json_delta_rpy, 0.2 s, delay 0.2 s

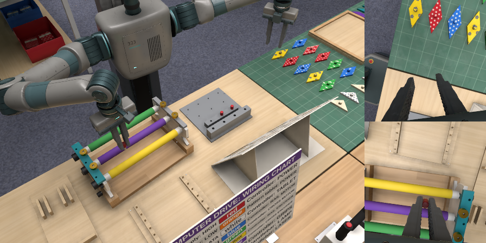R 579 -288 1089, 0 1 -100, 15 -99 -1, 12. L 397 499 1059, 0 0 -100, 87 50 0, 45. Base. Camera 1224 -379 1902, -58 28 -76, 49 87 -6

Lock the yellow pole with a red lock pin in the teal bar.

{"right": {"position": {"x": 4.6, "y": -26.4, "z": -2.3}, "grip": 0.00}}
